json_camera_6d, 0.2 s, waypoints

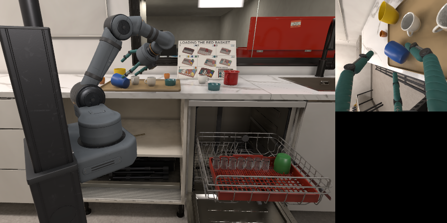R -221 -225 1100, -72 35 60, 69 21 70, 105. Base. Camera 958, 0 -94 -33
{"arm": {"position": [-0.221, -0.225, 1.100], "rotation": [-0.117, -0.913, 0.390, 0.687, 0.209, 0.696], "gripper": 0.105}, "base": [0.000, 0.000, 0.000]}

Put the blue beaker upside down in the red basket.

{"arm": {"position": [-0.232, -0.210, 1.110], "rotation": [-0.116, -0.918, 0.378, 0.687, 0.201, 0.699], "gripper": 0.095}, "base": [0.000, 0.000, 0.000]}
